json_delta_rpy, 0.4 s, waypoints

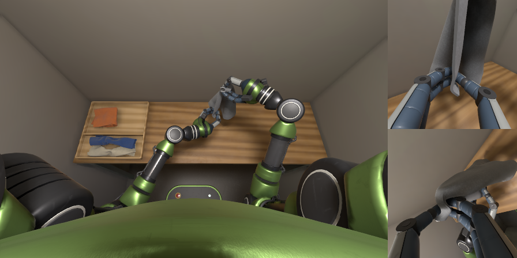R 491 -129 379, 46 59 -66, -48 -45 -75, 2, tips 0 -23 144, 12 -3 143, -12 -4 144. L 484 -98 236, 81 -53 -25, -55 -83 0, 0, tips 0 11 147, 12 -5 148, -12 -7 147. Base. Head 0 66. Camera 92 0 918, 41 0 -91, 0 -100 0

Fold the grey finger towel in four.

{"right": {"position": {"x": 4.3, "y": -6.2, "z": -10.6}, "rotation": {"roll": 2.0, "pitch": 1.9, "yaw": -1.0}, "grip": 0.00, "thumb": {"thumb_x": 0.0, "thumb_y": 24.3, "thumb_z": -10.3}, "index": {"index_x": 0.0, "index_y": -14.6, "index_z": -8.6}, "middle": {"middle_x": 0.0, "middle_y": -17.2, "middle_z": -10.2}}, "left": {"position": {"x": -1.9, "y": 11.4, "z": 20.3}, "rotation": {"roll": 2.1, "pitch": 8.2, "yaw": 4.1}, "thumb": {"thumb_x": 0.0, "thumb_y": -32.7, "thumb_z": -20.3}, "index": {"index_x": 0.0, "index_y": 24.5, "index_z": -14.3}, "middle": {"middle_x": 0.0, "middle_y": 24.3, "middle_z": -14.1}}, "base": {"forward": 0.0, "left": -0.2, "turn_left": 0.0}, "head": {"pan": 0.1, "tilt": 0.0}}
